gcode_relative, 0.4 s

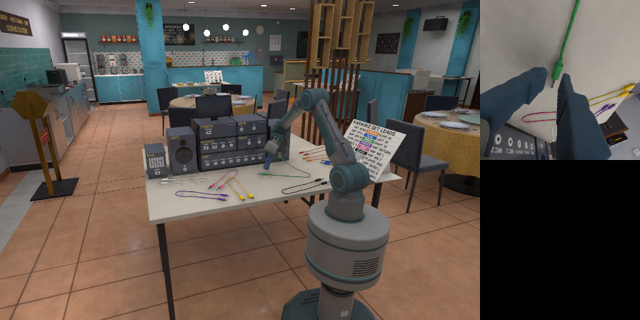R 557 204 847, -25 40 -88, -87 30 38, 21. Base. Camera -973 705 1511, 91 -20 -36, -22 -98 -1

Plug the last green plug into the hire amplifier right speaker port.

G91 G1 X-5.0 Y1.5 Z-10.5 A-0.6 B-0.4 C0.0 S21.2
